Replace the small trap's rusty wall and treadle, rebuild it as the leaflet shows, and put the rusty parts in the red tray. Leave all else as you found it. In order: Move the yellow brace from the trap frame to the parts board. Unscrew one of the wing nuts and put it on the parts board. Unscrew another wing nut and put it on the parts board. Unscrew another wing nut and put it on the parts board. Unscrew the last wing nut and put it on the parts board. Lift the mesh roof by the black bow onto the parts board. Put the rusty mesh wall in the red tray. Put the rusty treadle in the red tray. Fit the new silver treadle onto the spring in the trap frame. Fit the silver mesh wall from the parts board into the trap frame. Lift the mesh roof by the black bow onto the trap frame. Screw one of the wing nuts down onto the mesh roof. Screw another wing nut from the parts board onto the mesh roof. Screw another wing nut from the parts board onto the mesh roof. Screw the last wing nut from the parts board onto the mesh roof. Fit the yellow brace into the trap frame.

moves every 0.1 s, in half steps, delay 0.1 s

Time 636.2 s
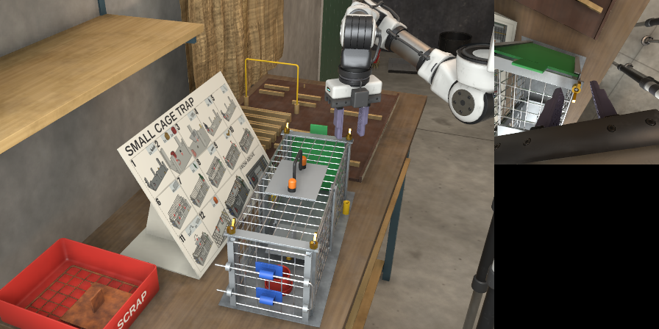C531 R554644516500600500595500532043e579604601

R500500500500392500500e502500500
R500498500500406500500e500500500
R500500500500426500500
R500500500500456500500
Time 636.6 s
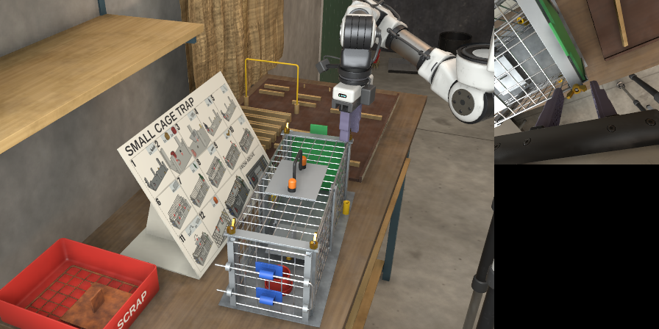C531 R554644516500600500549500587043e579603601

hold
hold
R500500500500500500460
R500500500500500500460
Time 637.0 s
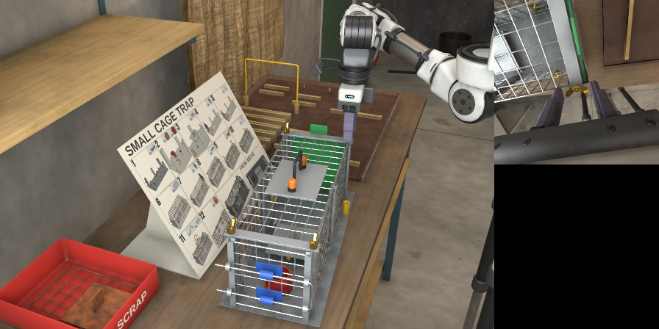C531 R554644516500600500531500595043e578606601

R500500500500500500460
hold
R500500500500500500464
hold
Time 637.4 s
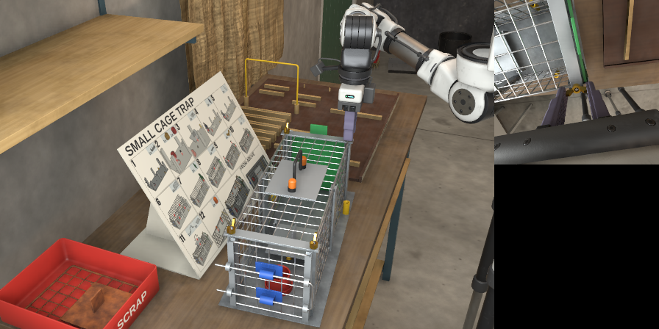C531 R554644516500600500530500595031e578606601

R500500500500502500500
R500500500500520500500
R500500500500544500500
R500500500500572500500
R500500500500594500500
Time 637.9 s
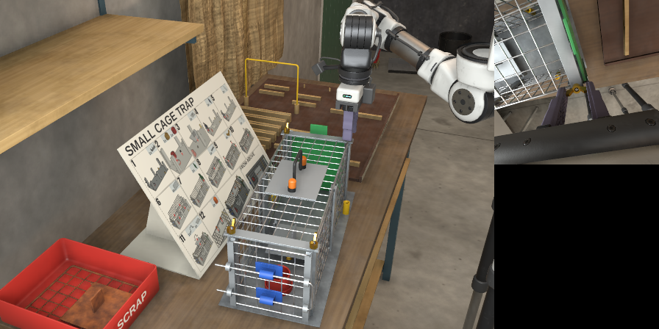C531 R554644516500600500544500590031e579604601

R500500500500606500500
R500500500500608500500e522464498
R500500500500608500500e504494500
R500500498500610500500e502498500
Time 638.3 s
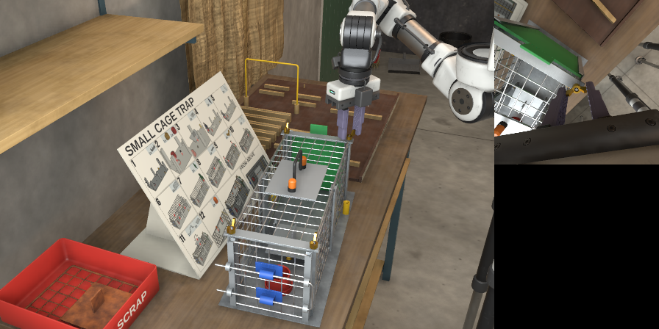C531 R554644516500600500592500540031e585594601

R500500500500610500500e500498500
R500500500500610500500e496506502
R500500500500610500500e500500502
R500500500500610500500e502500500
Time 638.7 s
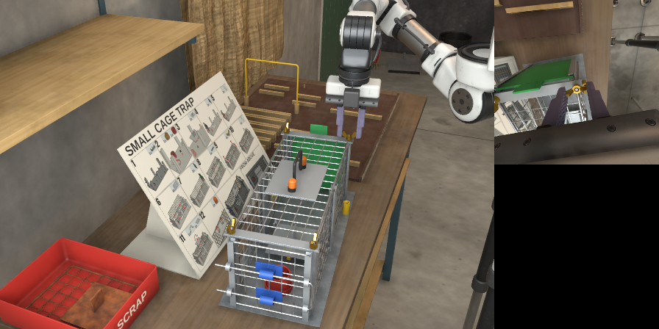C531 R554644516500600500594500465031e584594601

R500500500500610500500e496508502
R500500500500610500500e500500502
R502500500500610500500e500498500
R502500500500608500500e504494500
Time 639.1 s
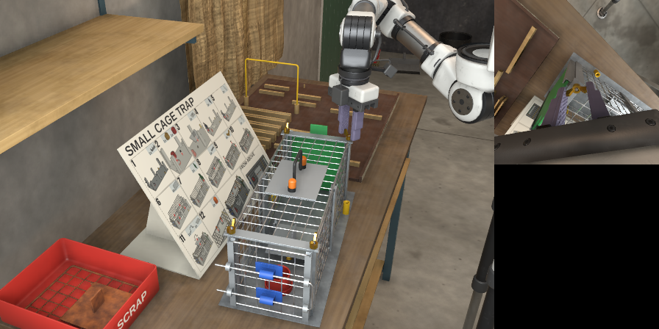C531 R554644516500600500542500409031e584594601

R500500500500592500500e500502502
R502500500500574500500
R500498500500544500500e506492499
R502498500500518500500
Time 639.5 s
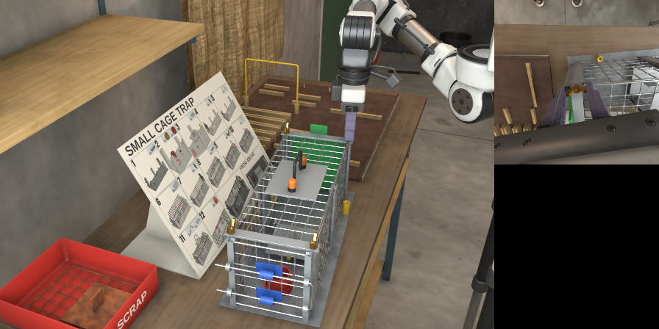C531 R554644516500600500477500403031e585593600

hold
hold
R502498500500500500515
R500498500500500500512
hold
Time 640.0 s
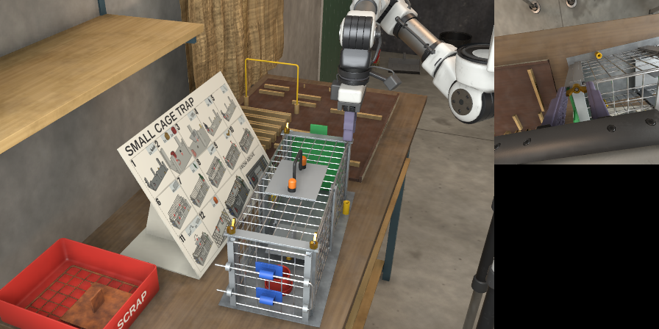C531 R554644516500600500469500405031e585593600

hold
R500500500
hold
R500502500500490500500
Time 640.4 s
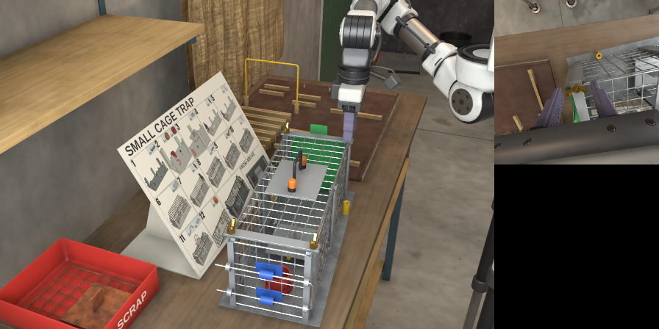C531 R554644516500600500469500405043e585593600

R500502500500470500500
R500500498500442500500
R500500498500416500500
R500500500500400500500
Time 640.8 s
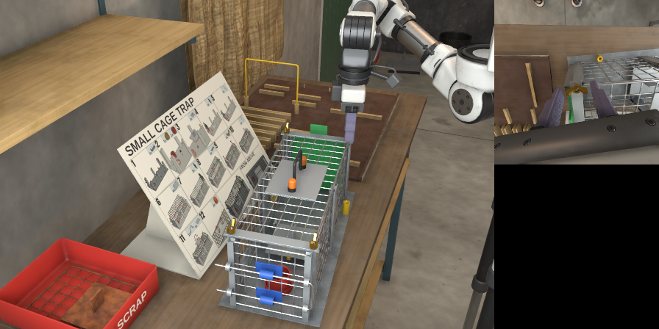C531 R554644516500600500490500401043e583596601

R500502500500392500500e480536502
R500502500500390500500e490520501
R500500500500390500500e498504500
R500500500500390500500e500498500
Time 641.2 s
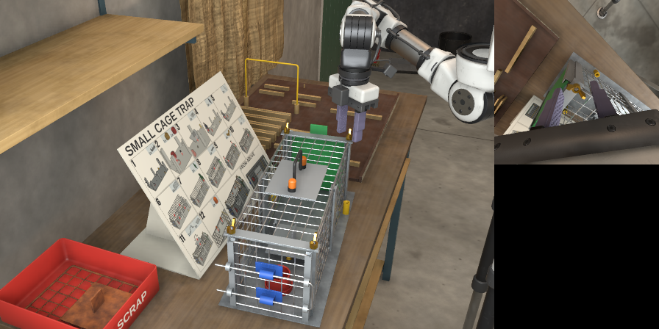C531 R554645516500600500559500419043e579603601

R500500500500392500500e498502500
R500500500500392500500e500498500
R500500500500390500500e498504500
R500498502500390500500e500500500
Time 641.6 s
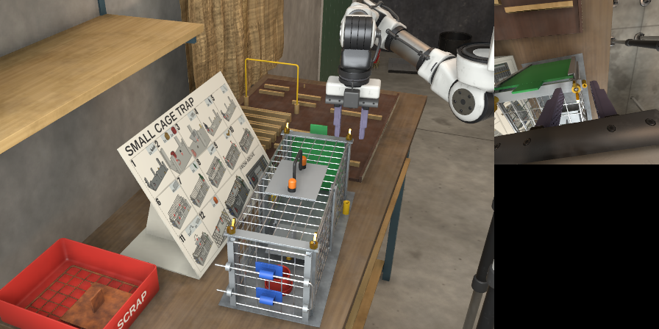C531 R554645516500600500599500484043e579604601

R500500500500390500500e502500500
R498500500500390500500e502496500
R500500500500390500500e504496500
R500500500500398500500e502496502
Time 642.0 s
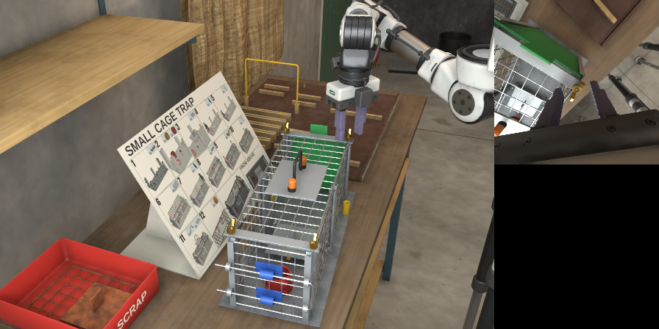C531 R554644516500600500582500558043e579604601

R500500500500416500500e504492502
R500500500500440500500
R500502500500470500500
R500500500
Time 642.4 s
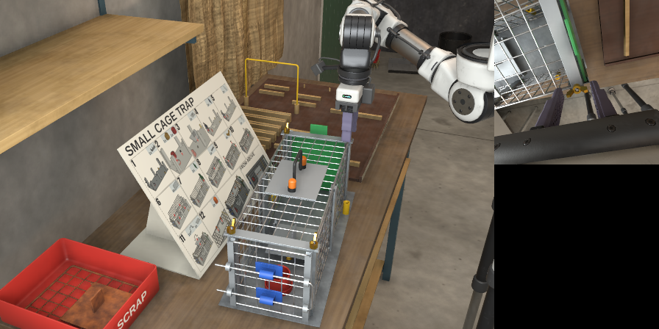C531 R554644516500600500534500594043e579603601

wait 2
R500500500500500500460
R500500500500500500460
R500500500500500500460
hold
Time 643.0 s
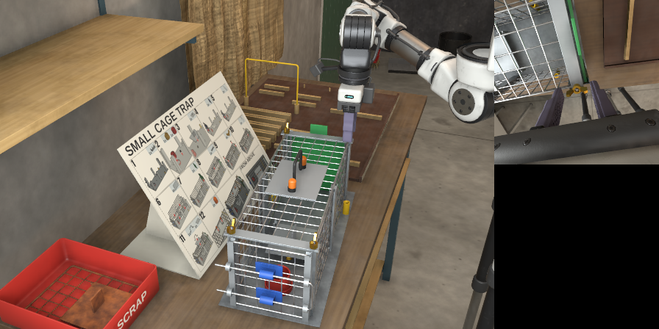C531 R554644516500600500530500595043e579604601

hold
R500500500500500500490
R500500500500508500490
R500500500500530500490
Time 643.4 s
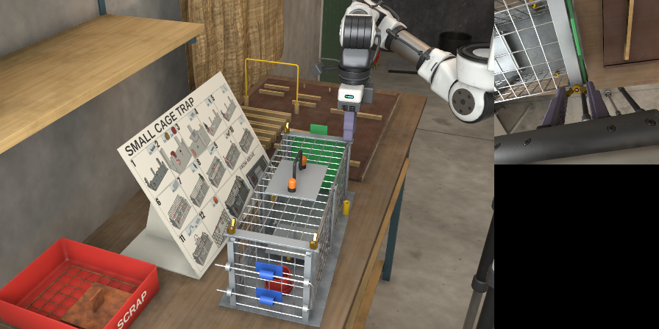C531 R554644516500600500531500595031e579604601

R500500500500558500500
R500502500500584500500
R500502500500602500500e526456499
R500500500500608500500e518468498
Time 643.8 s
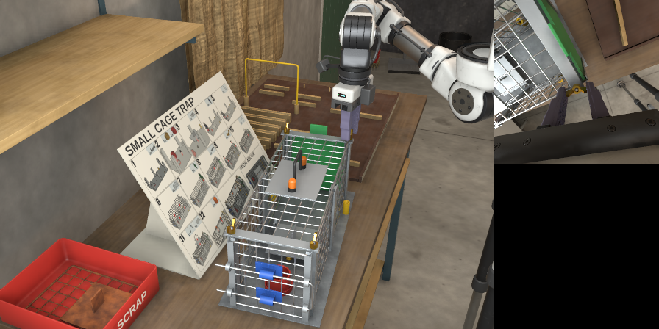C531 R554644516500600500563500578031e582598601

R500500500500610500500e506492499
R500500500500610500500e504494500
R500500500500610500500e502498500
R500502500500610500500e496506500
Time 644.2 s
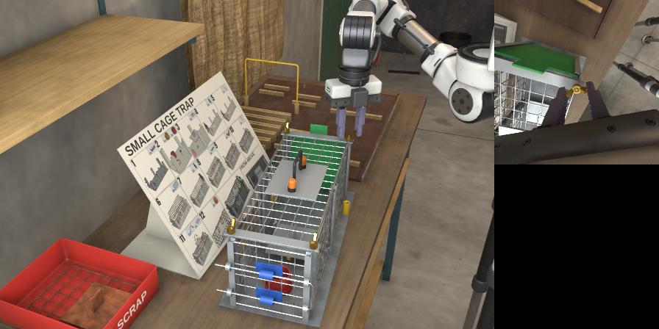C531 R554644516500600500599500512031e585594601

R498502500500608500500e500502500
R498500500500608500500e502498500
R498500500500610500500e502498500
R498500500500610500500e500500500
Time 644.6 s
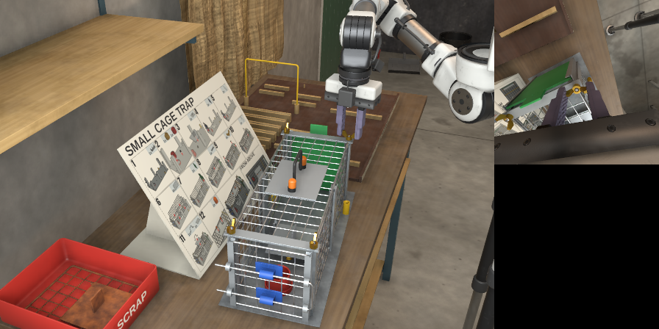C531 R554644516500600500580500440031e585594601

R498500500500610500500e498502500
R498500500500610500500e498502500
R498500500500604500500e502496500
R498500500500586500500e502498500
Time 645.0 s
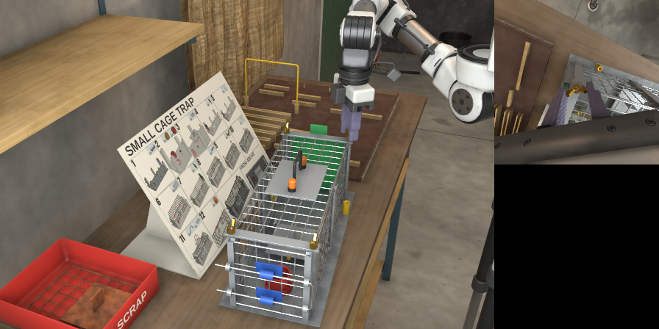C531 R554644516500600500514500401031e585594601

R500500500500560500500e494512503
R500500500500530500500
hold
hold
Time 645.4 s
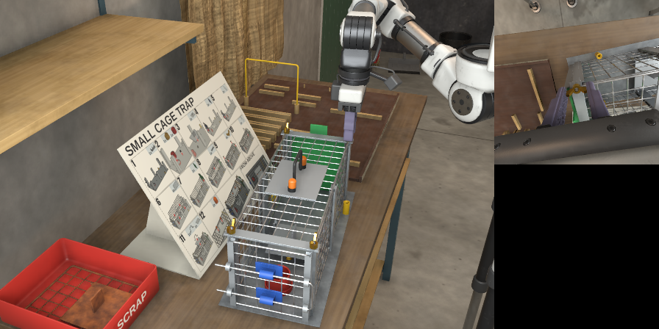C531 R554644516500600500470500405031e584595601

R498500500500500500514
R498500500500500500512
hold
hold
hold
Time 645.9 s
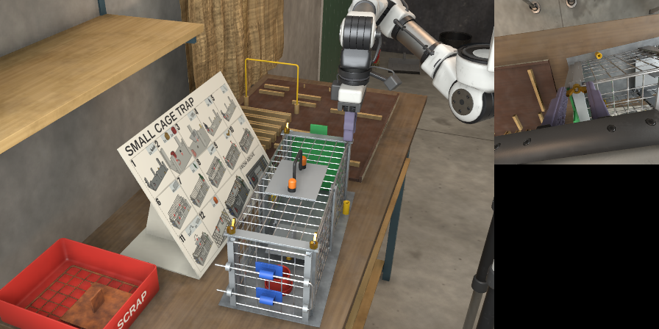C531 R554644516500600500469500405038e584595601

hold
R502500500500498500500
R502500500500480500500
R502500500500458500500
R500500500500428500500e474546503
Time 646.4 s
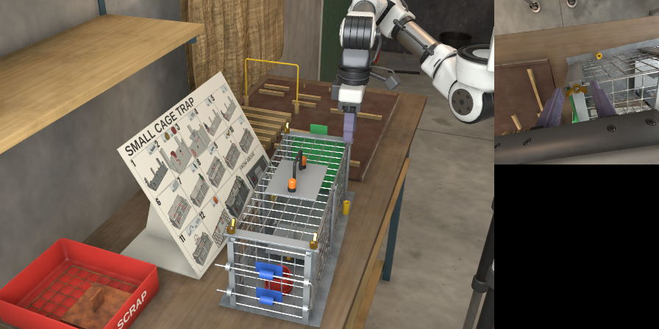C531 R554644516500600500474500403043e584596601

R500500500500406500500
R498500500500394500500e482532500
R500502500500392500500e502498502
R500500500500390500500e502496502
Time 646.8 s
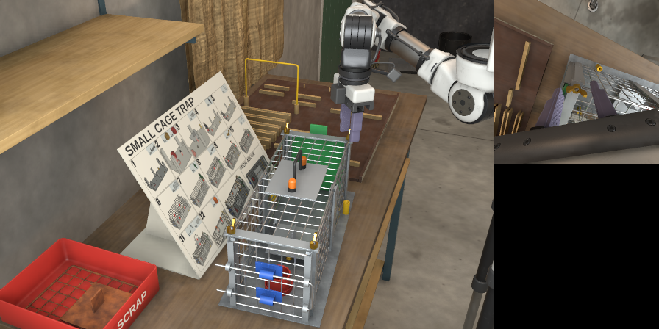C531 R554644516500600500534500406043e579604601

R500500500500390500500e502498502
R498500500500390500500e500502500
R500500500500390500500e500502500
R502498500500390500500e500498500
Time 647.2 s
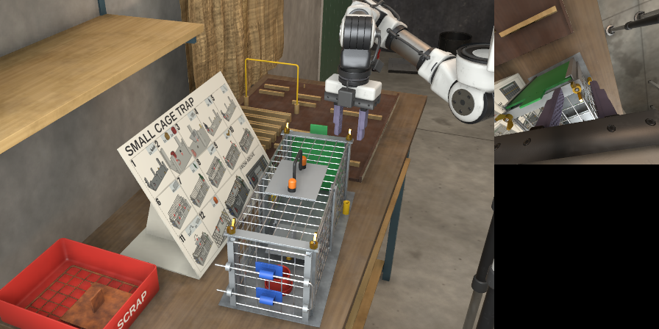C531 R554645516500600500590500456043e580603601

R500500500500390500500e496504500
R500500500500392500500e500500500
R500500500500392500500e500502500
R500500500500390500500e500502500
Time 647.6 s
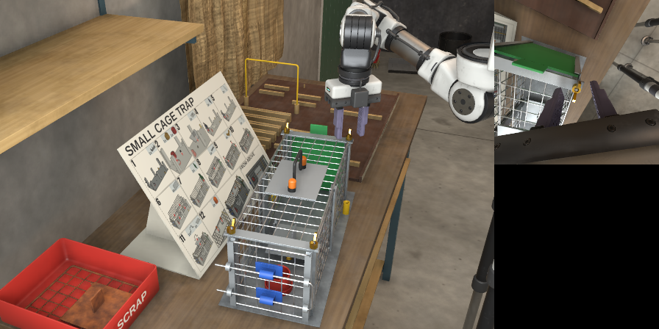C531 R554644516500600500595500532043e579604601

R500500500500390500500e500498500
R500502500500406500500e498500500
R500500500500428500500e500500500
R500500500500456500500e502498500
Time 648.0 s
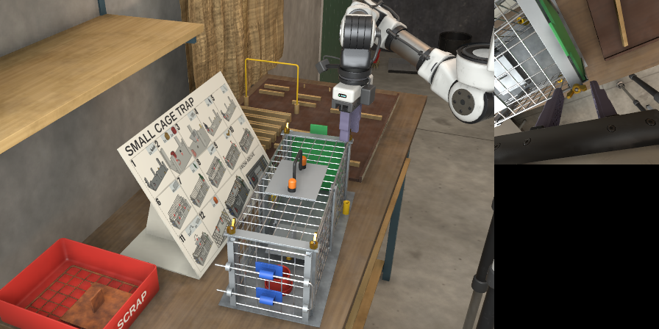C531 R554644516500600500549500587043e579604601

hold
hold
R500500500500500500500
hold
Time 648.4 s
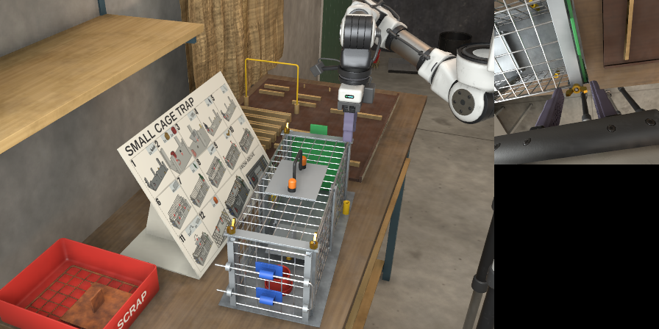C531 R554644516500600500530500595043e579604601

R500500500500500500460
R500500500500500500460
R500500500500500500460
hold
R500500500500500500490
R500500500500500500490
